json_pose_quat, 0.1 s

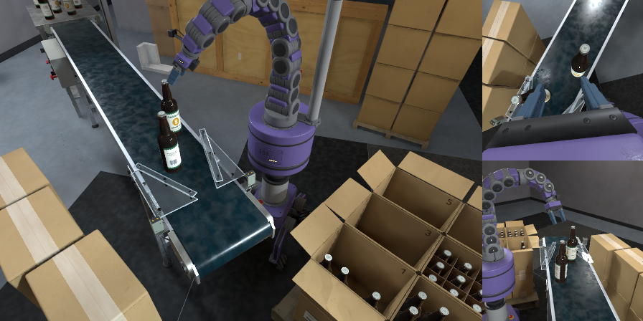R 378 -316 1325, 9 -55 -83, -99 -16 0, 68. Base. Camera 1191 403 1875, -64 -34 -69, -47 88 0
{"arm": {"position": [0.378, -0.316, 1.325], "rotation": [0.191, 0.728, -0.620, 0.223], "gripper": 0.068}, "base": [0.000, 0.000, 0.000]}

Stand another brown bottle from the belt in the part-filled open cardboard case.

{"arm": {"position": [0.345, -0.355, 1.320], "rotation": [0.205, 0.689, -0.663, 0.211]}}
